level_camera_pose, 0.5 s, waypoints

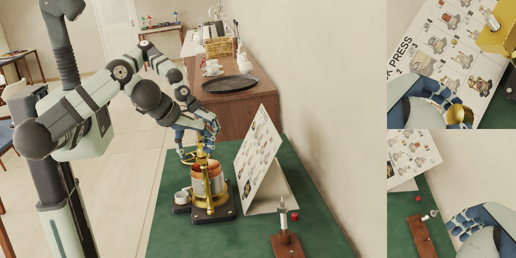R -56 378 864, 0 100 0, 91 0 41, 49, tips 12 8 104, 17 70 106, 4 70 105, -11 70 102. L -19 559 1431, -1 100 0, -95 -1 31, 21, tips 12 -21 104, 19 -55 105, 4 -55 105, -9 -36 47. Base. Camera 759, -5 34 94, 99 15 0
R486594466500600500591500541049t500500500i500500500m500500500r500500500 L495640608499600500405499531021t500500500i500500500m500500500r500500500 B500500500

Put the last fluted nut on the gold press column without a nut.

Ri500501500r500501500 L490619590498600498400498504007t502480494i499509497m500509497
